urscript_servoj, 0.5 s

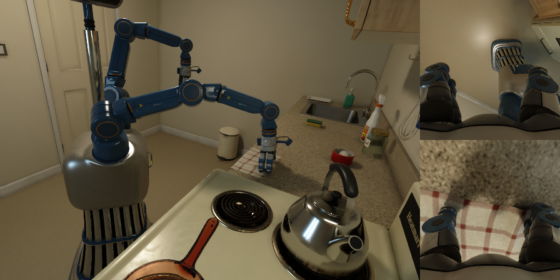R joints -6 65 -45 42 16 66 116, 667 -326 18, 14 -14 -98, -69 -73 1, 112, tips 0 -64 119, 15 70 117, -16 70 117. L joints -21 5 -18 101 -19 76 99, 399 241 213, 0 0 -100, 0 -100 0, 115, tips 0 72 116, 15 -71 117, -15 -71 117. Torso joints 143. Camera 157 -1069 471, 28 87 -40, 96 -27 8
servoj([-0.1041, 1.1375, -0.7852, 0.7338, 0.2762, 1.1505, 2.0250]) # right
rq_move(7) # right
set_thumb([0.000, -0.064, 0.119]) # right
set_index([0.015, 0.070, 0.117]) # right
set_middle([-0.016, 0.070, 0.117]) # right
servoj([-0.3728, 0.0938, -0.3115, 1.7685, -0.3312, 1.3199, 1.7221]) # left
rq_move(0) # left
set_thumb([0.000, 0.072, 0.116]) # left
set_index([0.015, -0.071, 0.117]) # left
set_middle([-0.015, -0.071, 0.117]) # left
set_torso([0.143])

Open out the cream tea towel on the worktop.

servoj([-0.1089, 1.2072, -0.8767, 0.7044, 0.2105, 0.9352, 2.0903]) # right
rq_move(11) # right
set_thumb([0.000, -0.062, 0.119]) # right
set_middle([-0.015, 0.071, 0.117]) # right
servoj([-0.3725, 0.0972, -0.3116, 1.7653, -0.3304, 1.3209, 1.7217]) # left
